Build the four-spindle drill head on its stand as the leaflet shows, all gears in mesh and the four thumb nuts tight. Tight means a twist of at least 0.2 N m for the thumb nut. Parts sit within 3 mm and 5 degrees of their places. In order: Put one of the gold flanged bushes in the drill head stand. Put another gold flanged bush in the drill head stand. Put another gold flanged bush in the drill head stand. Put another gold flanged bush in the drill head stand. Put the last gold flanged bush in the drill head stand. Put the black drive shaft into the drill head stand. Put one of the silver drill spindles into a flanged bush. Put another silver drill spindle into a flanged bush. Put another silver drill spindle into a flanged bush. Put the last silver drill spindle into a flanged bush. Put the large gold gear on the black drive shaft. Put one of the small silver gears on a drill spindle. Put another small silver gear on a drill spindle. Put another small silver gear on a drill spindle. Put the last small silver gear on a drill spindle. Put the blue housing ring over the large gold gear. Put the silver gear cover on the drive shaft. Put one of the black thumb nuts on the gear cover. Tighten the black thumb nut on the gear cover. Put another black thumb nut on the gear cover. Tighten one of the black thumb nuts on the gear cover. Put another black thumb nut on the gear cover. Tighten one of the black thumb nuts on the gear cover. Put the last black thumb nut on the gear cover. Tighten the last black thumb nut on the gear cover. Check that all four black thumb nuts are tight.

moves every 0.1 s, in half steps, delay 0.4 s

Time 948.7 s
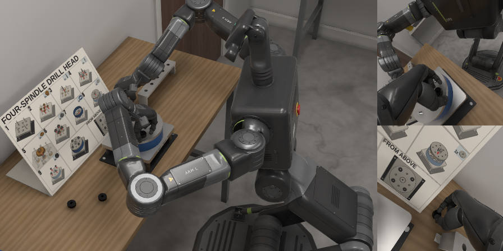C543 R439843638499600500408499539000t516538622i516558624m506545563r490543556l478541551e506772692 L464817572499600500435499424021t515479624i515431626m506457574r490460566l479461560e470789486

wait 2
L500498500500494500500
L498498501500472500500
L497498503500450500500
L496498501500438500500
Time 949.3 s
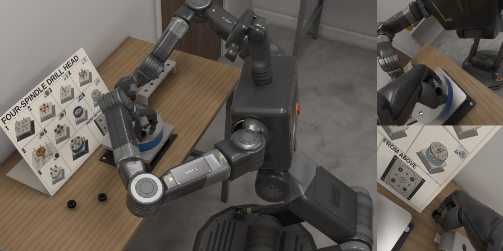C543 R439843638499600500408499539000t516538622i516558624m506545563r490543556l478541551e506772692 L464817572499600500435499424018t515476624i515430626m506457574r490460566l479461560e470789486

L497498500500434500500
L497498500501436502500
L497498500501436502500
L497498500500436500500
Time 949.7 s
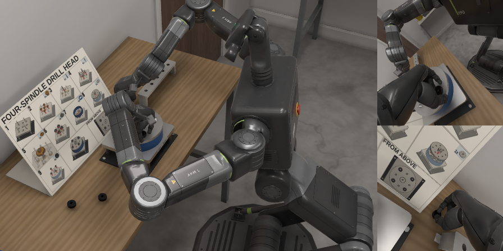C543 R439843638499600500408499539000t516538622i516558624m506545563r490543556l478541551e506772692 L463817572499600500456499410018t515476624i515430626m506457574r490460566l479461560e472788483

L494498500500436500500i499501499
L496500498500442500500
L495498497500462503500i499504499
hold
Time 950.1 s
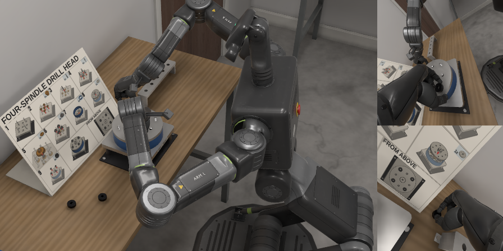C543 R440843638499600500408499539000t516538622i516558624m506545563r490543556l478541551e506772692 L462817572499600499501499400019t515476624i516428626m506457574r490460566l479461560e477787476

L503500500500504500500i499507499
hold
L504500499i500508499
Li501508499
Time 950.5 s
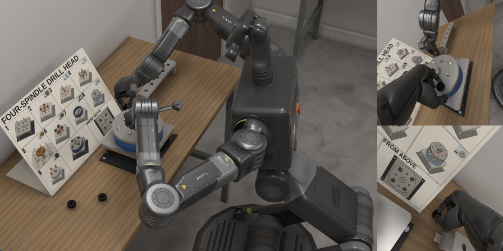C543 R440843638499600499408499539000t516538623i516558624m506545563r490543556l478541551e506772692 L461817572499600500533500406021t515476624i515425626m506457574r490460566l479461560e479784474

Li501509499
L503500497499502498500t500505500i501504499
L503500497499504498500t500510500i501498499
L503500497499508498500i501497499
L503498497500510500500i500497500
L502498499500510500500i500497500
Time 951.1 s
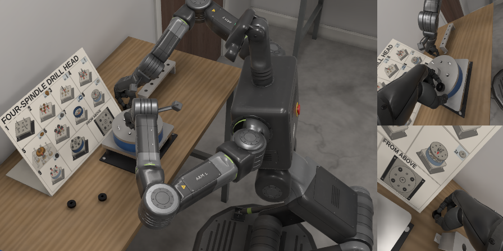C543 R439843638499600500408500539000t516537623i516558624m506545563r490543556l478541551e506772692 L462817573499600500531501405020t515476624i514427626m506457574r490460566l479461560e479785474

L501498502500508500500i500497500
L501498502498508501500
L501498502498510501500
L501498502500510500500
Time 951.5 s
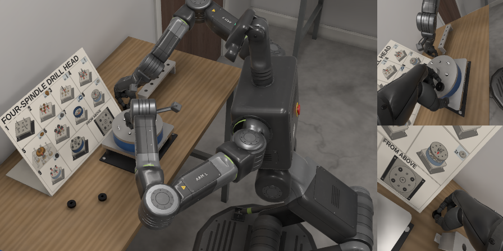C543 R439843638499600500408499539000t516537622i516558624m506545563r490543556l478541551e506772692 L462817572500600500527500404031t515486624i515423625m506457574r490460566l479461560e479785473

L501500502500508500500
L501500502500504500500
L503498500
hold
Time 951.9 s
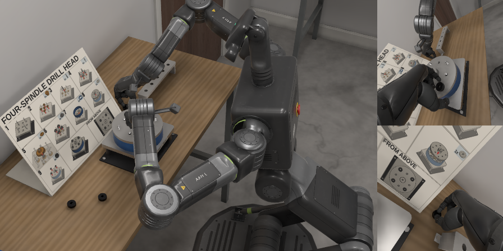C543 R439843638499600500408499539000t516537622i516558624m506545563r490543556l478541551e506772692 L462817572499600500520500402033t515486624i515420625m506457574r490460566l479461560e479786474

hold
hold
hold
hold
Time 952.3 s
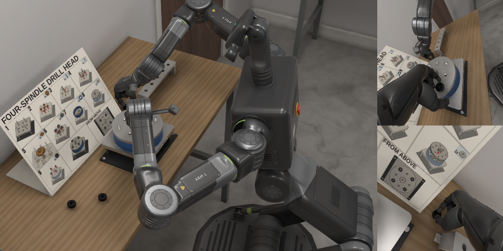C543 R439843638499600500408499539000t516537622i516558624m506545563r490543556l478541551e506772692 L462817572499600500517500401033t515486624i515420625m506457574r490460566l479461560e479786474

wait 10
L501498502500494500500
L500498500500482500500
L498498501500472500500
L500498500500476500500
hold
L500498500
hold
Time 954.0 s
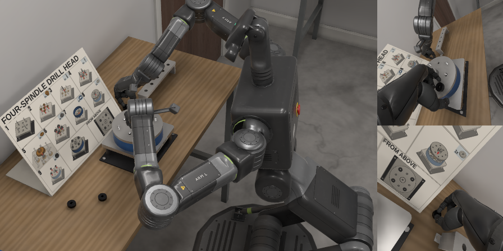C543 R439843638499600500408499539000t516537623i516558624m506545563r490543556l478541551e506772692 L462817572500600500523500403033t515486624i515420625m506457574r490460566l479461560e479786474

hold
hold
hold
L501498502
hold
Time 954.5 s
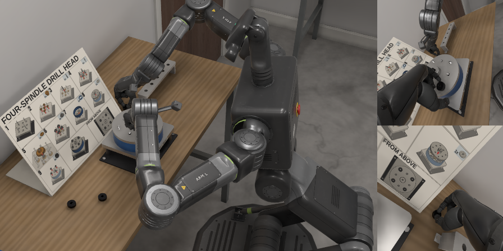C543 R439843638499600500408499539000t516537622i516558624m506545563r490543556l478541551e506772692 L461817572500600500533500406033t515486624i515420625m506457574r490460566l479461560e479785474

hold
Lt500494500i500504500
hold
Li500504500
Lt500496500i500504500
Lt500496500
Li500499500
Lt500496500
Lt500496500
Lt500496500
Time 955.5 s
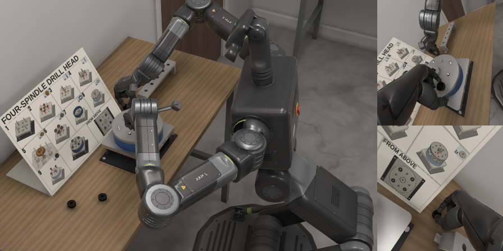C543 R439843638499600500408499539000t516537622i516558624m506545563r490543556l478541551e506772692 L461817572500600500533500406025t515480624i515424625m506457574r490460566l479461560e479785474

Lt500496500i500499500
Lt500496500
Lt500496500
Lt500497500
Lt500497500
Lt500497500
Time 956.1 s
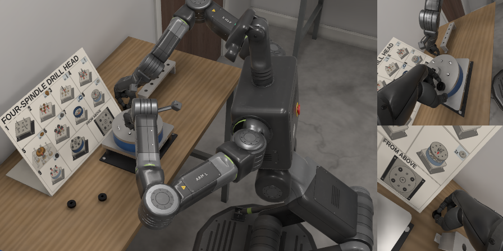C543 R439843638499600500408499539000t516537622i516558624m506545563r490543556l478541551e506772692 L461817572500600500533500406019t515473624i515423625m506457574r490460566l479461560e479785474

Lt499497500
Lt499497500
Lt500497500
Lt500497500
Lt500497500
Lt500497500
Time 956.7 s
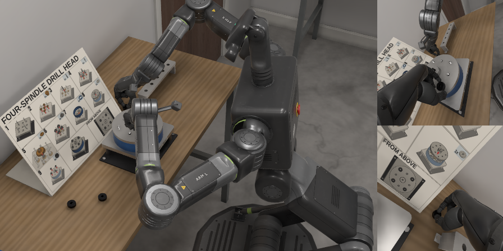C543 R439843638499600500408499539000t516537622i516558624m506545563r490543556l478541551e506772692 L461817572500600500533500406013t516467624i515422625m506457574r490460566l479461560e479785474

Lt500497500
Lt500500499
Lt500496498i500505500l500500499
Lt501492497i501509499m501500497r500500497l500500498
Lt501488496i501512498l501500497
Lt501491497i501509499m500500497
Li501509499m500500497r500500497l501499497
Lt501491497m500500497
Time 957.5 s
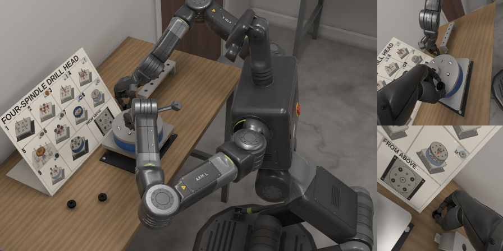C543 R439843638499600500408499539000t516537622i516558624m506545563r490543556l478541551e506772692 L461817572500600500533500406008t515463624i515423625m506457574r490460566l479461559e479785474

Li501510499m500500497r500500497l500500498
Lt501490497m500500497r500499497l500500498
Lm500500497l500500498
Lt501489496i501511498m500500497r500499497l500499498
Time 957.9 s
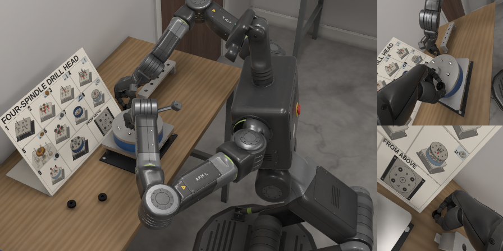C543 R439843638499600500408499539000t516537622i516558624m506545563r490543556l478541551e506772692 L461817572500600500533500406006t516461624i516425625m506457569r490460562l479461556e479785474

Lt501488496r500499498
Li501512498m500499498r500499498l500499499
hold
hold
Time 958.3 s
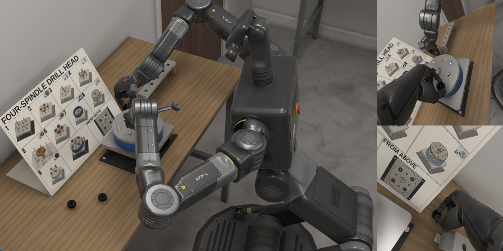C543 R439843638499600500408499539000t516537622i516558624m506545563r490543556l478541551e506772692 L461817572500600500533500406006t516461624i516426625m506457566r490459558l479460553e479785474

Lm500499499r500499499l500499499
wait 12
L501498502500504500500
L501498502500512500500
L501498502500520500500
L501498502500524500500
L503500500500524500500
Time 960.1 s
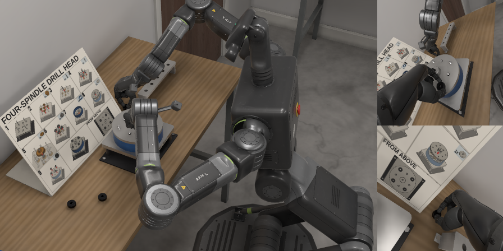C543 R439843638499600500408499539000t516537622i516558624m506545563r490543556l478541551e506772692 L461817572500600500533500405006t516461624i516426625m506455562r490457556l478458551e479785474

L503498500500522500500
L504498502500522500500t498488496
L501498502500522500500
L498498501498524501500t498490497i501509499
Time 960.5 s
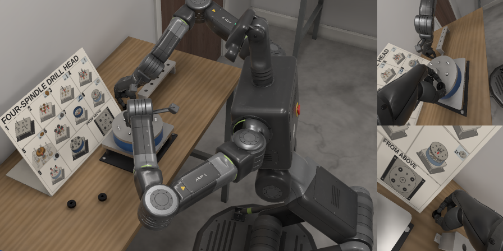C543 R439843638499600500408499539000t516537622i516558624m506545563r490543556l478541551e506772692 L461817572500600500519500402006t517461624i515426625m506455562r490457556l478458551e479786474

L498498501498522501500t499489496i501509498
L501498502500522500500
L500498500500522500500
L500498500500522500500
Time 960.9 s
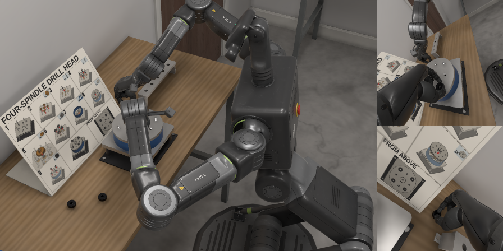C543 R439843638499600500408499539000t516538622i516558624m506545563r490543556l478541551e506772692 L461817572500600500503500400005t517461624i515427625m506455562r490457556l478458551e478787475

L501498502500522500500
L501498502500522500500
L501498502500522500500
L501498502500522500500t498489496i501508499
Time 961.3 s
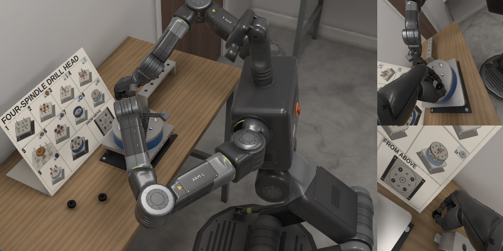C543 R439843638499600500408499539000t516537622i516558624m506545563r490543556l478541551e506772692 L461817572499600500487500401005t517460624i515427625m506455562r490457556l478458551e476789477

L501498502500522500500
L500498503500522500500
L501498502500522500500
L503498500498522501500
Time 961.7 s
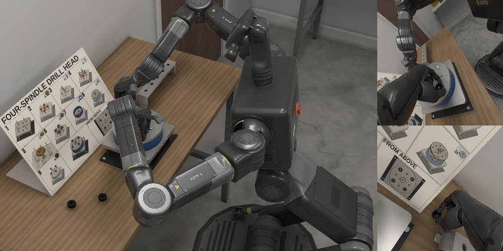C543 R439843638499600500408499539000t515537622i516558624m506545563r490543556l478541551e506772692 L462817572500600500471500404003t517460624i516429625m506455562r490457556l478458551e475790479

L502498499498522501500
L500498503500522500500t498488496i500506499
L501498502500524500500
L501496502500518500500
